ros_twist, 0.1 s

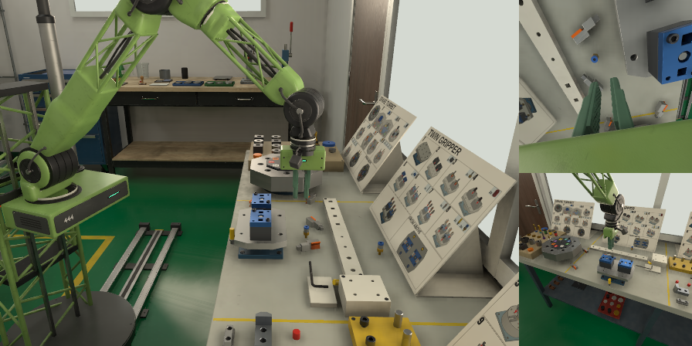R 899 52 106, 0 -1 -100, -94 -33 0, 16. Camera 1154 -875 535, -35 87 -35, 93 37 0

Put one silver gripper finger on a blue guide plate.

twist: {linear: {x: 0.039, y: 0.163, z: -0.139}, angular: {x: -0.01, y: -0.01, z: 0.99}}
gripper: {position: 0.016}
